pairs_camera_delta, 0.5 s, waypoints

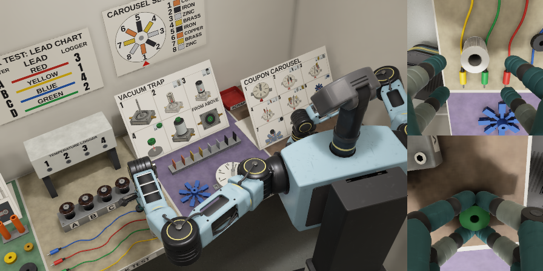R 361 103 1692, 5 70 71, 40 64 -66, 0, tips 19 -7 129, 19 8 129, -19 7 129, -19 -8 129. L -174 254 1432, 5 70 71, -49 -61 63, 55, tips 19 36 131, 19 -35 131, -19 -35 131, -19 36 131. Base. Camera 1315, -5 -70 -71

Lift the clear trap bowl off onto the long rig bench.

R: position x=+0 y=+2 z=+2 grip=+35 thumb thumb_x=-1 thumb_y=-19 thumb_z=+2 index index_x=+0 index_y=+18 index_z=+2 middle middle_x=+0 middle_y=+19 middle_z=+2 ring ring_x=+0 ring_y=-19 ring_z=+2 | L: position x=+0 y=+0 z=+0 grip=+1 thumb thumb_x=+0 thumb_y=+0 thumb_z=+0 index index_x=+0 index_y=+0 index_z=+0 middle middle_x=+0 middle_y=+0 middle_z=+0 ring ring_x=+0 ring_y=+0 ring_z=+0
